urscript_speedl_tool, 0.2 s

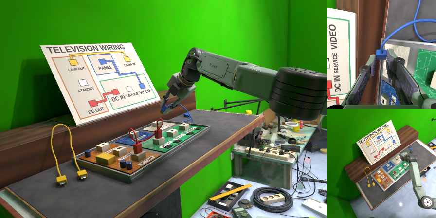R -5 204 941, -49 70 52, 61 70 -36, 21. Base. Camera 308, -2 22 97, 100 8 0

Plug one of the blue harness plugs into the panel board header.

speedl(in_tool([-0.152, -0.019, -0.015, 0.13, -0.11, -1.37]), a=5)
rq_move(255)
set_base([0.000, 0.000, 0.00])
